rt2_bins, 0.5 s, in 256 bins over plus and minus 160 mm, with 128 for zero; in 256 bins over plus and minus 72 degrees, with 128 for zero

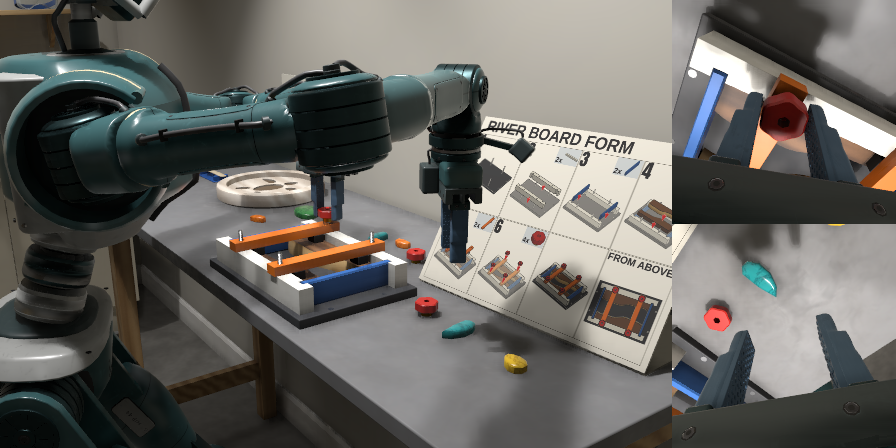R 492 -187 141, 0 0 -100, -16 -99 0, 50. L 393 193 93, 0 0 -100, 59 -81 0, 34. Base. Camera 163 -1056 456, 18 94 -29, 98 -20 -2

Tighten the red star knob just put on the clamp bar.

0 128 128 128 128 128 128 138 128 127 128 128 128 63 188 128 128 128
